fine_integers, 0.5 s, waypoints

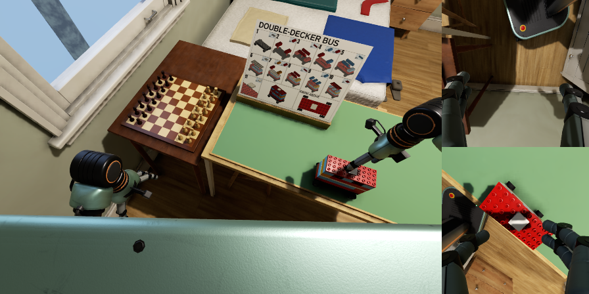R 366 -427 200, 0 0 -100, 43 -90 0, 76, tips 0 -47 144, 12 47 145, -12 47 145. L 258 257 152, 0 0 -100, -93 36 0, 126, tips 0 75 145, 12 -74 147, -12 -74 147. Base. Camera 115 0 772, 46 1 -89, 2 -100 0
36556,-42715,19968,-30643,-6916,38,7627,0,-4675,14358,1151,4669,14506,-1152,4655,14500,25811,25657,15195,17731,-25915,-70,12610,0,7510,14546,1151,-7404,14656,-1151,-7404,14656,0,0,0

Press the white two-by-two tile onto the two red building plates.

36523,-42719,20275,-30636,-6910,36,8974,0,-5373,14578,1152,5276,14634,-1152,5260,14615,25824,25640,15198,17732,-25915,-68,12610,0,7513,14545,1152,-7405,14655,-1152,-7405,14655,-4,17,-3
